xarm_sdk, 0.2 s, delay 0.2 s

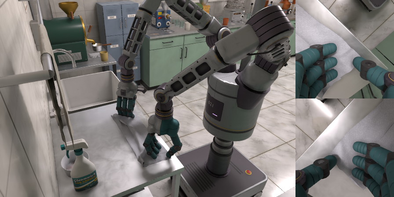R 653 -255 889, 0 -1 -100, 69 72 -1, 37, tips 0 -34 232, 37 31 234, 0 31 234, -37 31 234. L 629 165 889, 0 1 -100, -68 73 1, 38, tips 0 35 232, 37 -31 234, 0 -31 234, -37 -31 234. Camera 1034 856 1695, -36 -78 -52, -91 42 0
right.set_servo_cartesian([653.4, -255.0, 889.1, -179.6, 0.1, 136.1])
right.set_gripper_position(158)
right.move_thumb(0.0, -34.3, 231.5)
right.move_index(36.8, 31.5, 234.3)
right.move_middle(0.0, 31.4, 234.4)
right.move_ring(-36.8, 30.7, 234.0)
left.set_servo_cartesian([629.5, 165.2, 889.1, 179.6, 0.3, -136.9])
left.set_gripper_position(158)
left.move_thumb(0.0, 34.7, 231.6)
left.move_index(36.8, -31.2, 234.2)
left.move_middle(0.0, -31.1, 234.4)
left.move_ring(-36.8, -30.9, 234.1)

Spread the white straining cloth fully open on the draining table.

right.set_servo_cartesian([657.7, -250.5, 886.3, -179.3, -0.1, 136.2])
right.set_gripper_position(108)
right.move_thumb(0.0, -28.2, 231.4)
right.move_index(36.9, 24.9, 234.2)
right.move_middle(0.0, 24.4, 234.3)
right.move_ring(-36.9, 24.2, 234.3)
left.set_servo_cartesian([633.6, 161.0, 885.7, 179.4, 0.0, -136.9])
left.set_gripper_position(109)
left.move_thumb(0.0, 28.6, 232.0)
left.move_index(36.9, -24.5, 234.5)
left.move_middle(0.0, -24.1, 234.7)
left.move_ring(-36.9, -25.1, 234.3)
